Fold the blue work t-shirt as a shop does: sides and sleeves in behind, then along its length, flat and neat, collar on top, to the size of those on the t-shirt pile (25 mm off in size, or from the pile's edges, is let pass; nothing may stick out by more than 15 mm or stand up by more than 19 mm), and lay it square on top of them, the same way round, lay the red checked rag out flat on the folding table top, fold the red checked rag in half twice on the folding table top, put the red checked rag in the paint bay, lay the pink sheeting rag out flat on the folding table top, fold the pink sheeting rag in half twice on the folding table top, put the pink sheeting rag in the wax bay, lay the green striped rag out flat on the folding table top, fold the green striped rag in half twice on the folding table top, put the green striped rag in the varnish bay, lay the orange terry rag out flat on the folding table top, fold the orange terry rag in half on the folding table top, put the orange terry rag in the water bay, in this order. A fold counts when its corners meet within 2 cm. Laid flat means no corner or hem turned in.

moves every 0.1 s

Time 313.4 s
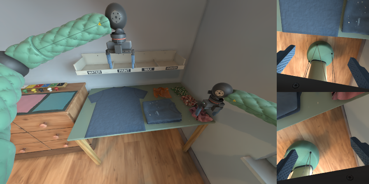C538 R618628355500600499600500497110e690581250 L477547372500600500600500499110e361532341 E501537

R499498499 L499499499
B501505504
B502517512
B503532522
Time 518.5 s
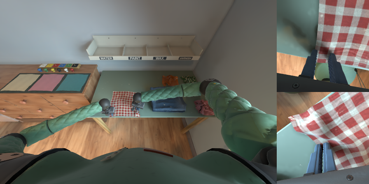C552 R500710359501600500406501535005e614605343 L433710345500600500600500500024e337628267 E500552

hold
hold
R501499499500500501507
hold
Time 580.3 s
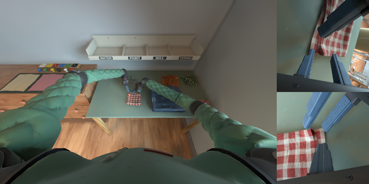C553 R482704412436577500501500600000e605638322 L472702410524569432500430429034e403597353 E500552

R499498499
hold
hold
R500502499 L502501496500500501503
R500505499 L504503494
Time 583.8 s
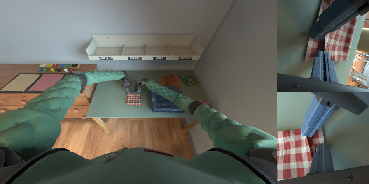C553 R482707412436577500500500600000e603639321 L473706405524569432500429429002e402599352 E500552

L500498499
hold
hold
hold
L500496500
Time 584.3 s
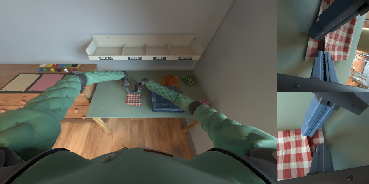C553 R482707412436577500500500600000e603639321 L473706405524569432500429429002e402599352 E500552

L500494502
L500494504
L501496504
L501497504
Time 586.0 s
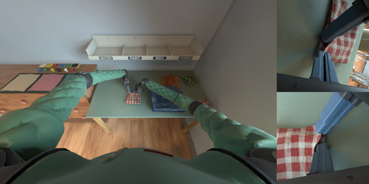C553 R482707412436577500501500600000e603639321 L474706413524569431500429429002e410600354 E500552

R501494501
R502490502500500499514
R506486503500500494509e498487514
R511483503500500489518
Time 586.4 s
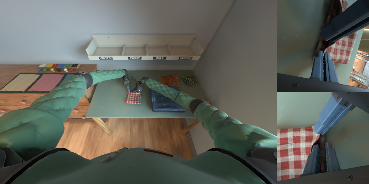C553 R484703414441581500501500600013e604636324 L474706413524569431500429429002e410600354 E500552

R518479504500500486500
R522477503500500484521
R524477501500500482500
R524480497500500482513
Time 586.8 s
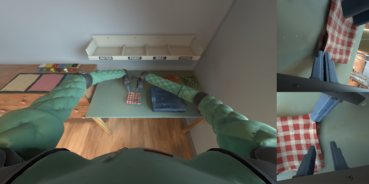C553 R493694415462593500501500600040e609625331 L474706413524569431500429429002e410600354 E500552

R524480494499500483500
R523480492499500483507
R518485492500500486500
R513489493500500490500
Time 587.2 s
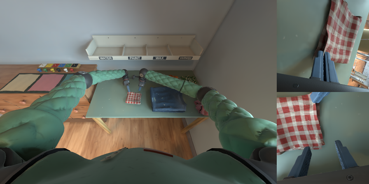C553 R502688412484599500501500600050e612617335 L474706413524569432500429429002e410600353 E500552

R508493495
R502497497499499498500
hold
hold
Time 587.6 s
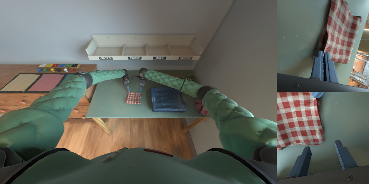C553 R503687411487599500501501600050e613615336 L474706413524569432500429429002e410600353 E500552

R507513495500500497481
R514526491500500494463e495505499
R515529489500500492500e493505500
R512525491501500492460
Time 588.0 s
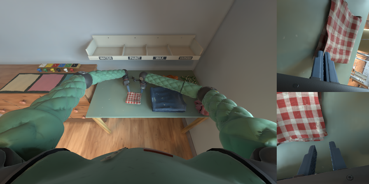C553 R508697408496600500501500600016e613617335 L474705413524569432500429429002e410600354 E500552

R508522493500500494479
R505519495500500496492
R502515496
R501512497
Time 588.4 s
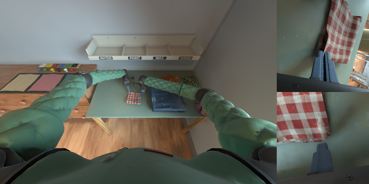C553 R510706406501600500501500600000e611619334 L474706413524569432500429429002e410600353 E500552

R501509499
R500507499
R499504499
R500502499
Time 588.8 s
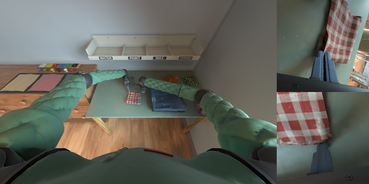C553 R510709407501600500501500600000e610621334 L474706413524569432500429429002e410600354 E500552

R500501499
hold
hold
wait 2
L500498498500502502500
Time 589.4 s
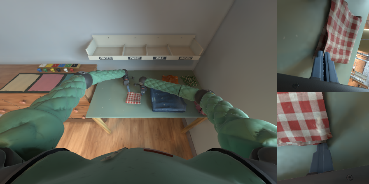C553 R511709407500600500501500600000e610621334 L474706413524569431500429429002e410600354 E500552

L501498498500505504500e530502505
L502498498501506505500
L502498498501505506500
L502498498500504506500
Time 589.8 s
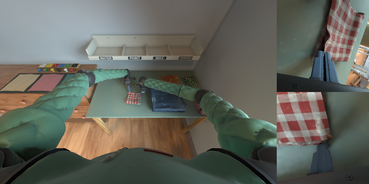C553 R510709407500600500501500600000e610621334 L475706412513570430500430429002e415598356 E500552

L503498498500504505500
L502498498500505504500
L502499497500504504500
L503499497500504504500
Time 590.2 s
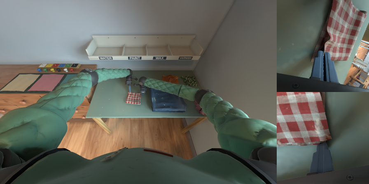C553 R510709407500600500501500600000e610621334 L476706412504571430500430429002e420597357 E500552

L503499497500504504500
L502499497500504504500
L502499497500504503500
L501499498500502502500
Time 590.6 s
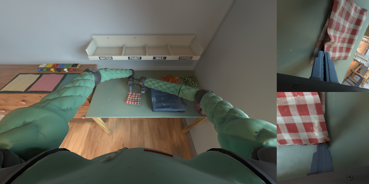C553 R510709407500600500501500600000e610621334 L477706412496571429500429429002e424597357 E500552

hold
hold
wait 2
L499498498
L498498497
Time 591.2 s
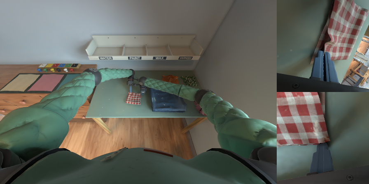C553 R510709407500600500501500600000e610621334 L477706412496571429500429429002e425597357 E500552

hold
hold
hold
L499498497501500500514
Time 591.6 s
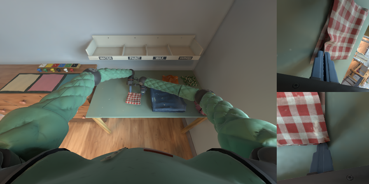C553 R510709407500600500501500600000e610621334 L477706411496571429500429429002e424597357 E500552

L499497496501500500509
L499496496500500500500
L500495497500500500511
L500495499500500499500
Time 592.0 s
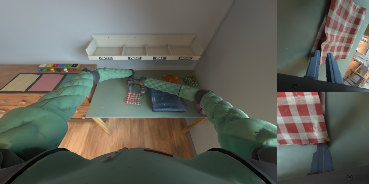C553 R510709407500600500501500600000e610621334 L477705411496571430500430429017e422596358 E500552

L499495502500499499508
L499495505500498499500
R500498499500500500514 L498493508501498498505
R501494499500500500507 L497490509504498497500
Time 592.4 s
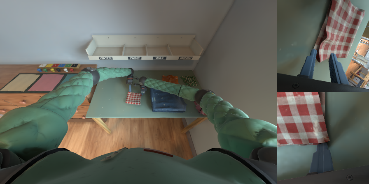C553 R511709406500600500501500600000e610621333 L476703414500572430500430428027e422596358 E500552

R501488499500500500510 L495486509507497496504e494492503
R500482499 L494483507510497496500e484486503
R500478499500500500516 L494482504512497496504e477485502
R499478499500500502500 L494483501513497497500
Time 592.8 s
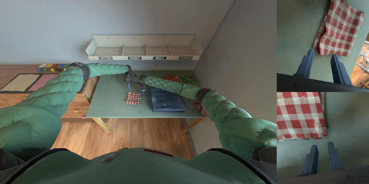C553 R511702406500600500501500600021e612619334 L475697417507582443500443418035e409587358 E500552

R498480499500500503511 L494486498514498498503
R497480501500500503500 L495485497516499498500
R496478501500500504512 L495486494516499497504
R495479500500500504500 L496486491516499497500
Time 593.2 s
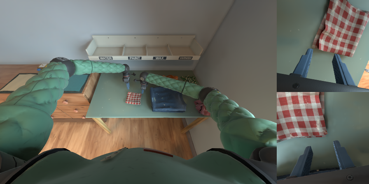C553 R510693407494600500501500600044e615617334 L472691415511592464500463407042e392577356 E500552

R495478500500501504506e498494505 L496486489515499498500e474484493
R495482499500500503500 L498487489512499498500e482487495
R496487500500500502500 L500490491509499498500e490494497
R497493500 L500495494
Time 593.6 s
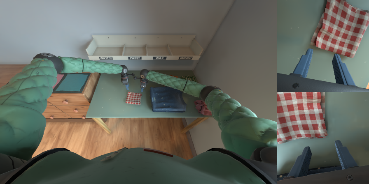C553 R508687408491600500501500600050e617614335 L472687412514597479500479402042e380570353 E500552

R499496500 L500497498501500500505
hold
hold
L501497499500500500497
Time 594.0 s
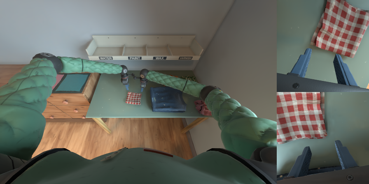C553 R508687407491600500501500600050e617614335 L472687411514597480500479402047e379569352 E500552

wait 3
L500499499
hold
hold
L501499499
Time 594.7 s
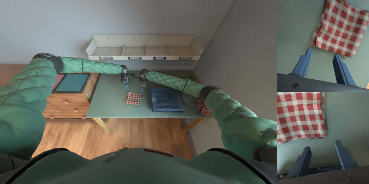C553 R508687407491600500501500600050e617614335 L472687411514597480500479402044e379569352 E500552

hold
hold
hold
R509494497500500499500 L503499494502501501500
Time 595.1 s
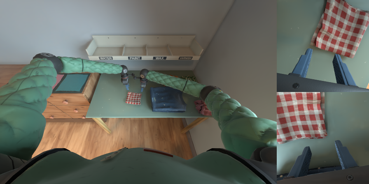C553 R508687407491600500501500600050e617614335 L472687411513597480500480402044e379569352 E500552

R520489494500500496503 L506499489503501501505
R532483492500500494500 L509500483504502502500
R540480490500500493500 L511501480505503504503
R543479489500500492495 L512502478506503504500e511498506
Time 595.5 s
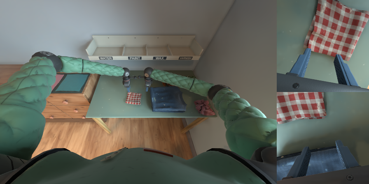C553 R523679404500600500501500600053e626609333 L476688404509599486497486401049e380567353 E500552

R542481489500500492494 L512503479506502503500e511497506
R542482490500500491500 L510503481505502503500
R541484489499500491500 L508503482505503504500
R542487488499500491500 L507504482506503504500
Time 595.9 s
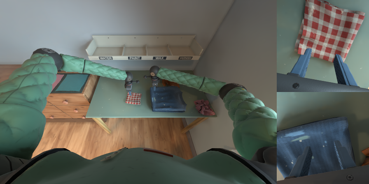C553 R541672400513599500501500600047e637602329 L480690396503600494494495400047e382564355 E500552

R543490488500500492500e520485492 L507503483506503503503
R543493487500500492500 L505503484504502503500
R543496488500500492497 L504504485503502502500
R539499487499500493500 L504505486
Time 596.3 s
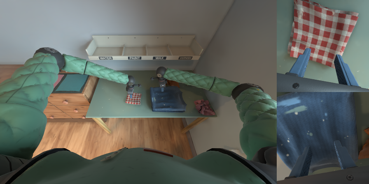C553 R560671395524597500501500600047e648596323 L482692390500600501491500400050e384564356 E500552

R539499487499500493500 L503506485501501500500
R537499487500500494500 L503505486501501500500
R539499487500500494500 L503506486501501500500e507506502
R541498487500500493500 L503506487501501500500
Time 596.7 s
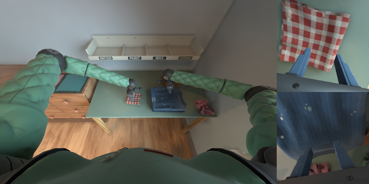C553 R577671389533594500501500600044e657592315 L484695384500600502489502401050e385566356 E500552

R541497487500500493497 L502506488501501500500
R539498487500500494500 L501507488501501500500
R540499487500500494500e515489486 L501508489501502499500
R541499487500500494500 L501508490
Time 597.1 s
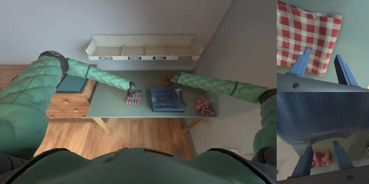C553 R595671384541591500501500600041e666587307 L485699380500600503487503401050e385568356 E500552

R540498488500500494500 L500508491501501500500
R531498490500500495500 L500507493
R522499492500501496500 L499505495
R511499496
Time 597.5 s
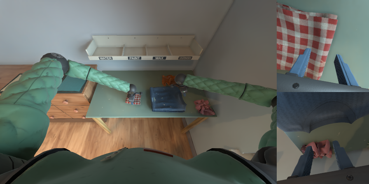C553 R607671381547588500502500600041e671583300 L485702378500600504487504401050e385571356 E500552

R502499498500500499500
R499498499
hold
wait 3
R498498498
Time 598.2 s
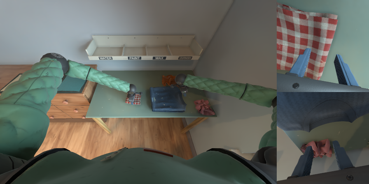C553 R608671381547588500501500600041e672583299 L485702378500600504487504401050e385571356 E500552

hold
L498499499
hold
hold
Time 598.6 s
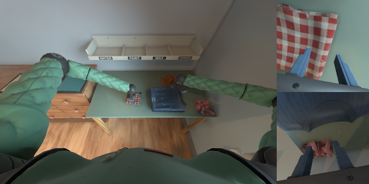C553 R607671380547588500501500600041e672583299 L485702378500600504487504401050e385571356 E500552

L500504499
L500510499500501500500
L500512499
L500511499e509508502
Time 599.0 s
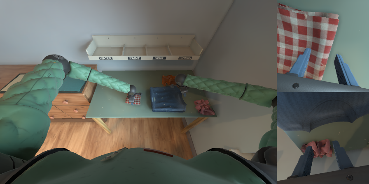C553 R607671380547588500501500600041e672583299 L485706378500600504486504401050e386574356 E500552

L499508499
L499505499
L499504499
L500502499
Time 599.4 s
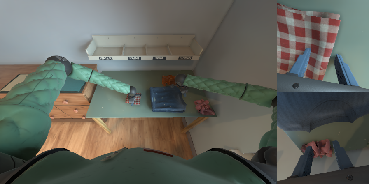C553 R607671380547588500501500600041e672583299 L485709378500600504486504401050e388575356 E500552

L500500499
hold
hold
L499499500500500500493
L499499502500500500485
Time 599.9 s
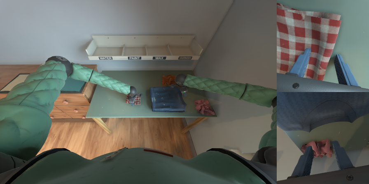C553 R607671380547588500501500600041e672583299 L485709378500600504486504401049e388575356 E500552

L499499503
L499500503500500500487
L500500503
L500500503500500500490
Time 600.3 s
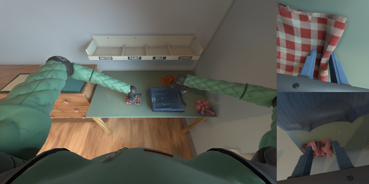C553 R607671381547588500501500600041e672583300 L485709380500600504486504401019e388575356 E500552

L499500504500500500490
L499500504500500499491
L500500504500500499491
L500500504500500500493
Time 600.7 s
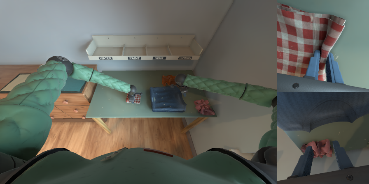C553 R607671381547588500501500600041e672583300 L486709382501600503486503401014e389576356 E500552

L500500504
L500500503500500500493
L499500502
hold
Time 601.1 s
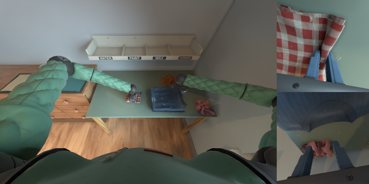C553 R607671381547588500501500600041e672583300 L486709383500600503486503401014e389576357 E500552

hold
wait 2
L499497500502500500500
L499494501504500500500
L499489502505500499500
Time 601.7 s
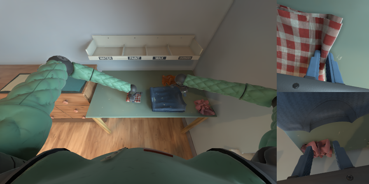C553 R607671380547588500501500600041e672583299 L486708384500600506485506401014e389575356 E500552

L500484503506500499500e498492501
R499498499 L501481504507500499500e499490502
L501480505507500499500e498492501
L500478508509499499500e497493500
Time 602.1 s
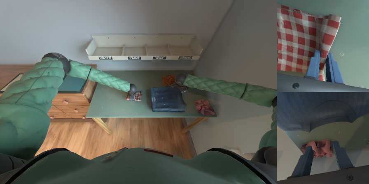C553 R607671380547588500501500600041e672583299 L486701386502599516486516402014e386570356 E500552

L500476511511499498500e495493499
L501476513512499498500e495494499
L502473515512499498500e497493500
L502470517512499499500
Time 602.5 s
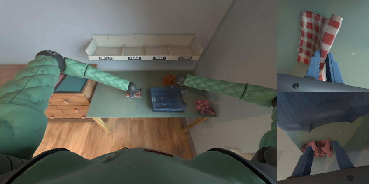C553 R607671381547588500501500600041e672583299 L487691392504594532488533406014e383566356 E500552

L501468518511499499500
L502468516510498499500
L502466515510498499500
L502464515509498499500e501487502
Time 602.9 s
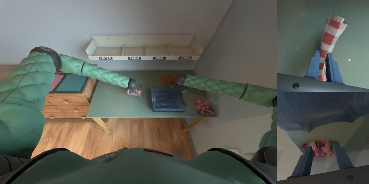C553 R608671381547588500501500600041e672583299 L488677400504588547491547412014e380562355 E500552

L502460516509498499500e500484502
L501458515509498499500e501483502
L500456513508498499500
L500456511506497499500
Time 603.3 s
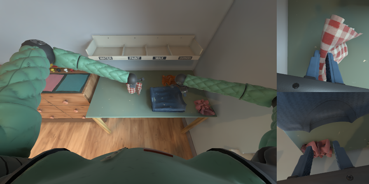C553 R607671380547588500501500600041e672583299 L489659407504581558494558419014e378553355 E500552

L501457510504497500500e502480502
L501456509503498500500e503477503
Re496503505 L500456508503498500500e501477501
L498454509504498500500e499479499
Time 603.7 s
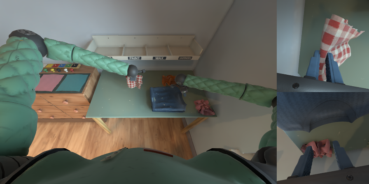C553 R608671381547588500501500600041e672583299 L490640411502578563497563422013e376543354 E500552

L498453509503498500500e500478499
L498455509503498500500e501478499
L499454509503498500500e502478499
L500457509503499500500e503480499
